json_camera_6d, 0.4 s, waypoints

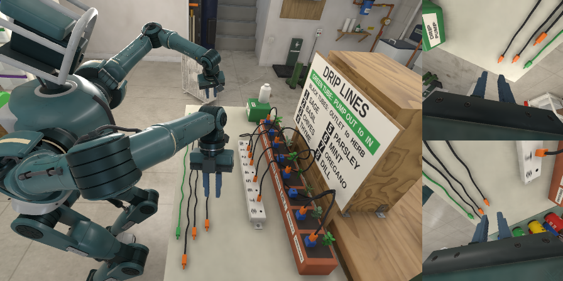R 4 143 641, 1 96 30, 98 5 -20, 20. L 1 -211 1065, 1 47 88, -98 18 -9, 24. Base. Camera 1435, 6 -77 -64
{"right": {"position": [0.004, 0.143, 0.641], "rotation": [0.200, -0.293, 0.935, 0.980, 0.047, -0.195], "gripper": 0.020}, "left": {"position": [0.001, -0.211, 1.065], "rotation": [0.205, 0.864, -0.460, -0.979, 0.185, -0.088], "gripper": 0.024}, "base": [0.000, 0.000, 0.000]}

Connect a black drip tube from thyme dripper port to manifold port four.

{"right": {"position": [-0.009, 0.206, 0.667], "rotation": [-0.032, -0.082, 0.996, 0.998, 0.043, 0.036], "gripper": 0.022}, "left": {"position": [-0.016, -0.165, 1.116], "rotation": [-0.017, 0.963, -0.269, -0.998, -0.032, -0.050], "gripper": 0.021}, "base": [0.000, 0.000, 0.000]}
